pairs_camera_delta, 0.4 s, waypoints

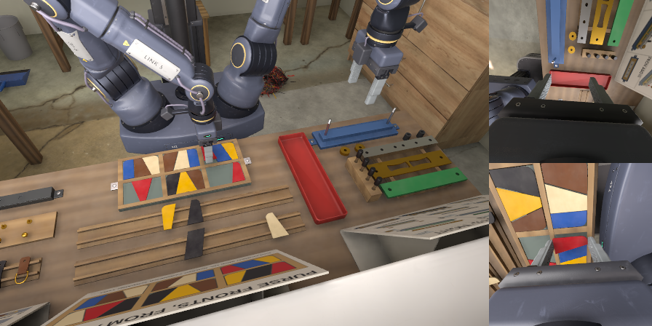R -108 -41 862, -2 63 77, -26 -75 61, 68. L 282 -180 730, -2 63 77, 26 75 -61, 75. Camera 674, 2 -64 -77

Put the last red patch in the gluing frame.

R: position x=+0 y=+8 z=+13 rotation rx=+0.1 ry=+0.0 rz=+0.0 grip=-3 | L: position x=+0 y=+0 z=+0 rotation rx=+0.0 ry=+0.0 rz=+0.0
